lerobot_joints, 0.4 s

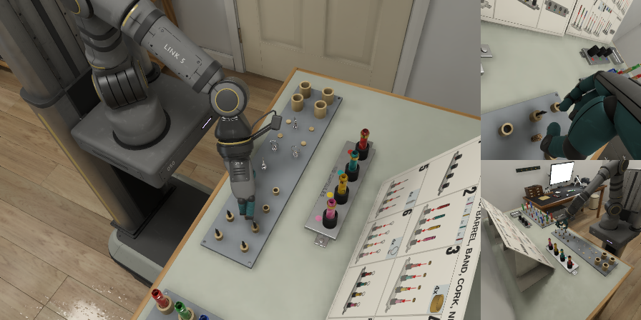R joints 38 4 36 120 -49 44 87, 455 -100 920, 1 0 -100, 54 -84 0, 10, tips 15 24 91, 15 56 91, 5 36 62. Torso joints 470. Base. Camera 731 -416 1636, -39 45 -80, 84 53 -12
{"j1.pos": 38.2, "j2.pos": 4.1, "j3.pos": 35.7, "j4.pos": 120.0, "j5.pos": -48.7, "j6.pos": 43.9, "j7.pos": 87.0, "grip.pos": 12, "thumb_x.pos": 14.6, "thumb_y.pos": 23.5, "thumb_z.pos": 90.7, "index_x.pos": 14.6, "index_y.pos": 55.5, "index_z.pos": 91.5, "middle_x.pos": 5.1, "middle_y.pos": 36.4, "middle_z.pos": 62.0, "t1.pos": 470.2, "forward.pos": 0.0, "left.pos": 0.0, "turn_left.pos": 0.0}

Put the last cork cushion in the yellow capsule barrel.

{"j1.pos": 37.2, "j2.pos": 5.7, "j3.pos": 34.9, "j4.pos": 122.8, "j5.pos": -52.9, "j6.pos": 44.4, "j7.pos": 94.7, "grip.pos": 12, "thumb_x.pos": 14.7, "thumb_y.pos": 22.9, "thumb_z.pos": 90.7, "index_x.pos": 14.6, "index_y.pos": 55.4, "index_z.pos": 91.4, "middle_x.pos": 4.9, "middle_y.pos": 36.5, "middle_z.pos": 62.0, "t1.pos": 470.2, "forward.pos": 0.1, "left.pos": 0.0, "turn_left.pos": 0.0}
